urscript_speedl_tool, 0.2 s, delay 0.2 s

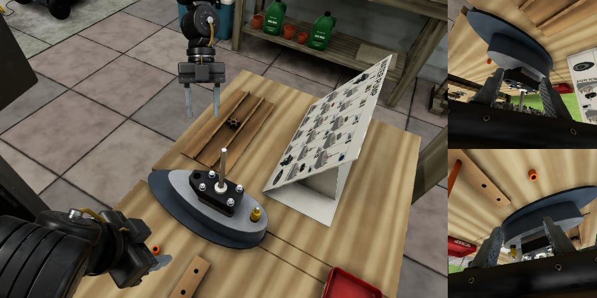R -103 514 186, 33 88 35, -67 -4 74, 61. L -27 489 513, 6 78 -63, 100 0 9, 54. Base. Camera 1468, 4 77 63, 100 -5 0

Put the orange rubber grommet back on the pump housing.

speedl(in_tool([0.044, 0.054, 0.117, 0.25, 0.31, 0.51]), a=5) # right
rq_move(190) # right
speedl(in_tool([0.001, 0.001, 0.000, 0.00, 0.00, 0.00]), a=5) # left
rq_move(129) # left
set_base([0.000, 0.000, 0.00])
